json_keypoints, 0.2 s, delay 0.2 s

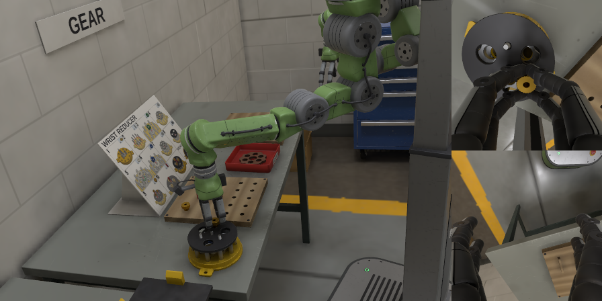R 377 -371 144, 0 0 -100, 0 100 0, 126, tips 18 -74 147, 18 74 147, -18 74 147, -18 -74 147. L 332 584 66, 0 0 -100, 75 -66 0, 0, tips 19 5 147, 18 -7 147, -18 -6 145, -18 6 146. Base. Camera -330 1333 761, 55 -71 -44, -82 -56 -14
{"right": {"points": [376.8, -370.7, 264.1, 376.6, -443.8, 144.1, 376.6, -297.7, 144.1], "thumb": [18.4, -73.8, 146.7], "index": [18.4, 73.7, 146.7], "middle": [-18.4, 73.7, 146.7], "ring": [-18.4, -73.7, 146.7]}, "left": {"points": [332.0, 583.6, 185.6, 339.2, 577.4, 65.5, 324.2, 590.7, 65.6], "thumb": [19.1, 4.5, 146.6], "index": [18.4, -6.5, 147.2], "middle": [-18.4, -6.4, 145.3], "ring": [-18.4, 5.8, 146.0]}, "base": [0.0, 0.0, 0.000]}

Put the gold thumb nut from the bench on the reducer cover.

{"right": {"points": [377.0, -371.0, 264.4, 376.7, -443.9, 144.3, 376.8, -297.8, 144.5]}, "left": {"points": [330.7, 583.4, 192.5, 339.6, 578.1, 72.5, 322.1, 587.8, 72.5], "thumb": [18.1, 10.5, 145.6], "index": [18.4, -9.6, 145.3], "middle": [-18.4, -11.4, 145.3], "ring": [-18.4, 10.9, 145.0]}}
